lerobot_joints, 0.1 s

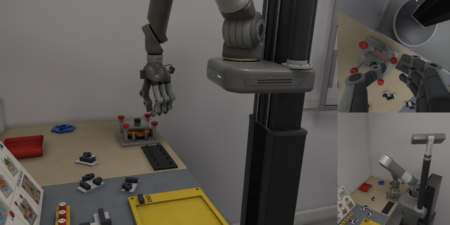R joints -43 44 -67 145 61 49 139, 353 -98 141, 0 0 -100, -55 83 0, 36, tips 0 -32 175, 30 27 178, 0 27 178, -30 27 178. Torso joints 873. Base. Camera 500 1081 467, -16 -95 -28, -99 16 2
{"j1.pos": -43.4, "j2.pos": 44.5, "j3.pos": -66.6, "j4.pos": 145.0, "j5.pos": 61.4, "j6.pos": 48.7, "j7.pos": 139.2, "grip.pos": 23, "thumb_x.pos": 0.0, "thumb_y.pos": -31.7, "thumb_z.pos": 175.4, "index_x.pos": 30.3, "index_y.pos": 27.1, "index_z.pos": 177.7, "middle_x.pos": 0.0, "middle_y.pos": 27.1, "middle_z.pos": 177.7, "ring_x.pos": -30.3, "ring_y.pos": 27.1, "ring_z.pos": 177.7, "t1.pos": 872.6, "forward.pos": 0.0, "left.pos": 0.0, "turn_left.pos": 0.0}

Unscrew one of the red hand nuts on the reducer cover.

{"j1.pos": -43.5, "j2.pos": 44.5, "j3.pos": -66.6, "j4.pos": 145.0, "j5.pos": 61.3, "j6.pos": 48.8, "j7.pos": 139.4, "grip.pos": 10, "thumb_x.pos": 0.0, "thumb_y.pos": -20.5, "thumb_z.pos": 172.1, "index_x.pos": 30.3, "index_y.pos": 22.2, "index_z.pos": 176.3, "middle_x.pos": 0.0, "middle_y.pos": 22.2, "middle_z.pos": 176.3, "ring_x.pos": -30.3, "ring_y.pos": 22.2, "ring_z.pos": 176.3, "t1.pos": 872.6, "forward.pos": 0.2, "left.pos": 0.0, "turn_left.pos": 0.0}
